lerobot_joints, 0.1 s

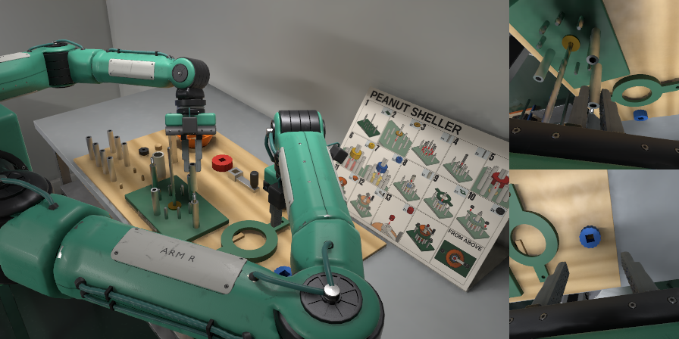R joints 88 73 -85 118 -89 93 -125, 484 -381 150, 0 0 -100, -17 -98 0, 70. L joints 82 17 -82 90 106 -83 117, 525 -66 136, -31 -31 -90, 70 -72 0, 15. Torso joints 631. Camera -71 -777 723, 63 55 -54, 66 -75 1
{"right_j1.pos": 88.3, "right_j2.pos": 73.3, "right_j3.pos": -84.9, "right_j4.pos": 118.3, "right_j5.pos": -88.8, "right_j6.pos": 93.2, "right_j7.pos": -124.9, "right_grip.pos": 64, "left_j1.pos": 82.4, "left_j2.pos": 16.7, "left_j3.pos": -82.3, "left_j4.pos": 90.1, "left_j5.pos": 105.7, "left_j6.pos": -83.3, "left_j7.pos": 116.6, "left_grip.pos": 14, "t1.pos": 631.3}

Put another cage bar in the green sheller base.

{"right_j1.pos": 88.2, "right_j2.pos": 73.3, "right_j3.pos": -84.9, "right_j4.pos": 118.3, "right_j5.pos": -88.8, "right_j6.pos": 93.2, "right_j7.pos": -124.9, "right_grip.pos": 64, "left_j1.pos": 82.1, "left_j2.pos": 16.7, "left_j3.pos": -82.5, "left_j4.pos": 90.0, "left_j5.pos": 105.2, "left_j6.pos": -83.0, "left_j7.pos": 116.3, "left_grip.pos": 10, "t1.pos": 631.3}
